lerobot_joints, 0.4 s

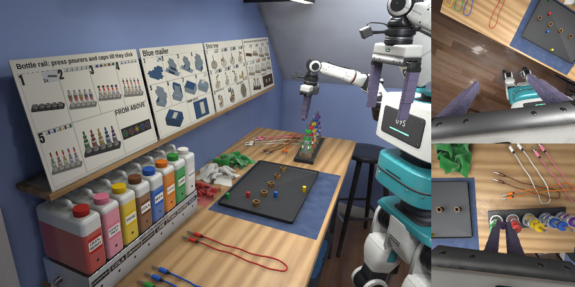R joints 72 116 -54 105 100 -102 36, 239 -595 1108, 7 -5 -100, -69 -73 -1, 15. L joints 148 34 -98 88 -41 115 -118, 331 173 1337, 0 0 -100, 0 -100 0, 128. Torso joints 405. Base. Camera 886 967 1548, -11 -93 -34, -99 12 0
{"right_j1.pos": 71.5, "right_j2.pos": 116.0, "right_j3.pos": -54.4, "right_j4.pos": 104.7, "right_j5.pos": 100.3, "right_j6.pos": -101.8, "right_j7.pos": 36.0, "right_grip.pos": 11, "left_j1.pos": 147.9, "left_j2.pos": 34.5, "left_j3.pos": -97.7, "left_j4.pos": 88.0, "left_j5.pos": -40.8, "left_j6.pos": 115.3, "left_j7.pos": -118.1, "left_grip.pos": 100, "t1.pos": 405.1, "forward.pos": 0.0, "left.pos": 0.0, "turn_left.pos": 0.0}

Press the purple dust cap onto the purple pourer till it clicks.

{"right_j1.pos": 66.2, "right_j2.pos": 123.3, "right_j3.pos": -53.9, "right_j4.pos": 92.0, "right_j5.pos": 101.0, "right_j6.pos": -100.5, "right_j7.pos": 30.3, "right_grip.pos": 6, "left_j1.pos": 147.9, "left_j2.pos": 34.5, "left_j3.pos": -97.7, "left_j4.pos": 88.1, "left_j5.pos": -40.8, "left_j6.pos": 115.2, "left_j7.pos": -118.0, "left_grip.pos": 100, "t1.pos": 405.5, "forward.pos": -0.3, "left.pos": 0.0, "turn_left.pos": 0.0}
